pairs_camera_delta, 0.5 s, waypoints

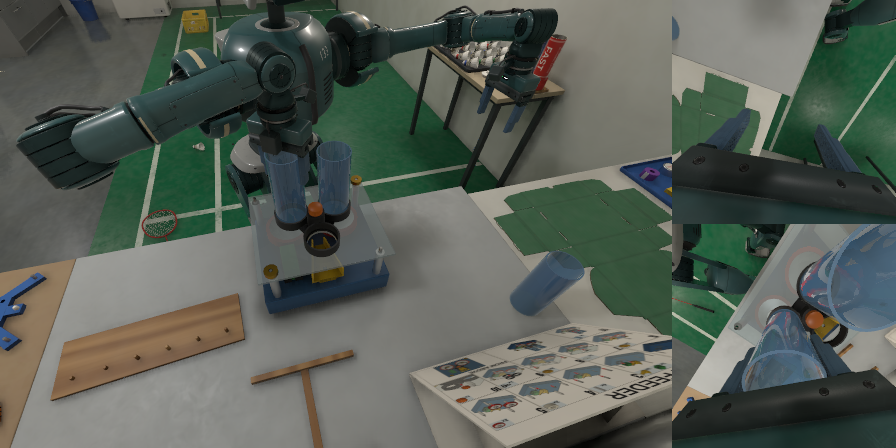R -103 -106 626, -1 65 76, 92 30 -24, 71. L 416 -278 790, -1 65 76, -38 -70 60, 90. Base. Camera 693, 1 -65 -76

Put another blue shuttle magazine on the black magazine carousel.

R: position x=+1 y=+7 z=+8 rotation rx=+0.0 ry=-0.3 rz=-0.4 grip=-7 | L: position x=+0 y=+0 z=+0 | base forward=+0 left=+0 turn_left=+0.0
